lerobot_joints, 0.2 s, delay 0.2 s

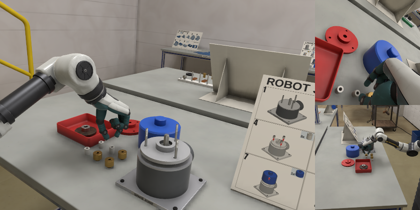R joints 24 31 96 21 -81 17, 539 -430 60, 0 0 -100, 96 -26 0, 7, tips 16 31 123, 16 63 124, 6 43 73, -10 40 65, -22 39 59. Torso joints 337. Base. Camera 80 -902 387, 77 54 -33, 60 -80 8
{"j1.pos": 23.7, "j2.pos": 31.4, "j3.pos": 96.0, "j4.pos": 21.2, "j5.pos": -81.0, "j6.pos": 16.9, "grip.pos": 7, "thumb_x.pos": 15.7, "thumb_y.pos": 31.2, "thumb_z.pos": 123.4, "index_x.pos": 15.8, "index_y.pos": 63.3, "index_z.pos": 124.3, "middle_x.pos": 6.5, "middle_y.pos": 43.2, "middle_z.pos": 73.3, "ring_x.pos": -10.3, "ring_y.pos": 40.4, "ring_z.pos": 65.2, "little_x.pos": -21.5, "little_y.pos": 39.4, "little_z.pos": 58.9, "t1.pos": 336.8, "forward.pos": 0.0, "left.pos": 0.0, "turn_left.pos": 0.0}

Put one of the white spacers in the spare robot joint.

{"j1.pos": 22.9, "j2.pos": 30.6, "j3.pos": 94.7, "j4.pos": 20.5, "j5.pos": -79.0, "j6.pos": 16.5, "grip.pos": 16, "thumb_x.pos": 15.0, "thumb_y.pos": 25.2, "thumb_z.pos": 124.6, "index_x.pos": 14.7, "index_y.pos": 68.5, "index_z.pos": 125.4, "middle_x.pos": 6.5, "middle_y.pos": 43.3, "middle_z.pos": 74.5, "ring_x.pos": -10.3, "ring_y.pos": 40.7, "ring_z.pos": 65.3, "little_x.pos": -21.4, "little_y.pos": 39.5, "little_z.pos": 59.5, "t1.pos": 336.8, "forward.pos": -0.1, "left.pos": 0.0, "turn_left.pos": 0.0}
